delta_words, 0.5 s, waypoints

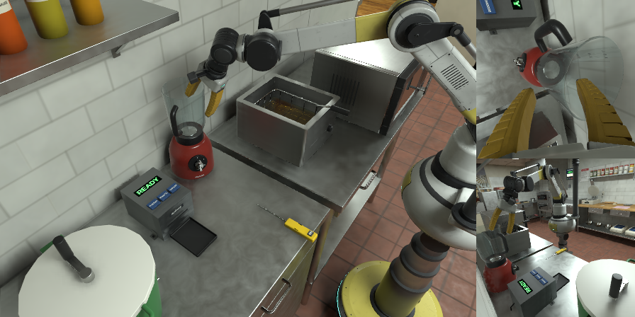R -131 622 940, -37 88 30, -69 -47 54, 72. Camera 1838, -1 68 74, 100 1 0

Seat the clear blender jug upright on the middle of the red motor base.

R right 8 up 22 near 7 close 1
